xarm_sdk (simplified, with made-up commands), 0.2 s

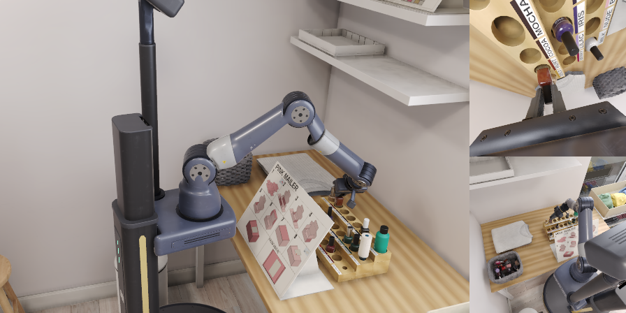R 611 -80 143, 20 65 -73, -95 31 2, 17. Base. Camera -482 -1271 1034, 42 80 -44, 89 -45 4
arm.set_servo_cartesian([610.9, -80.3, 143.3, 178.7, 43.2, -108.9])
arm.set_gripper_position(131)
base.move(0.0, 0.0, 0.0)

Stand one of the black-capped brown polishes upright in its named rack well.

arm.set_servo_cartesian([610.4, -80.5, 137.5, 178.8, 43.2, -108.9])
arm.set_gripper_position(86)
base.move(0.1, 0.0, 0.0)
